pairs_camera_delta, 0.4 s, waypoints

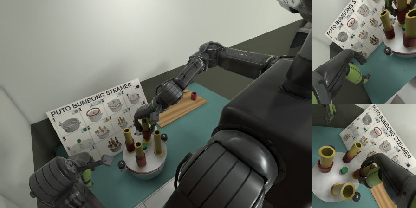R -43 107 661, 5 79 61, -93 -19 33, 30, tips 15 24 124, 23 69 126, 6 69 125, -10 43 56, -22 42 51. L -217 239 521, 5 78 62, 35 57 -75, 41, tips 15 -19 124, 23 -75 125, 6 -75 125, -10 -40 66, -22 -39 60. Base. Camera 1470, -6 -78 -62

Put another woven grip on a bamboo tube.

R: position x=+1 y=+8 z=+5 grip=-15 thumb thumb_x=+1 thumb_y=+9 thumb_z=-2 index index_x=-1 index_y=-6 index_z=-1 middle middle_x=+0 middle_y=-4 middle_z=-1 ring ring_x=+0 ring_y=+0 ring_z=+0 little little_x=+1 little_y=-1 little_z=+0 | L: grip=+1 thumb thumb_x=+0 thumb_y=+0 thumb_z=+0 index index_x=+0 index_y=+1 index_z=+0 middle middle_x=+0 middle_y=+0 middle_z=+0 ring ring_x=+0 ring_y=+0 ring_z=+0 little little_x=+0 little_y=+1 little_z=+0 | base forward=+0 left=+0 turn_left=+0.0
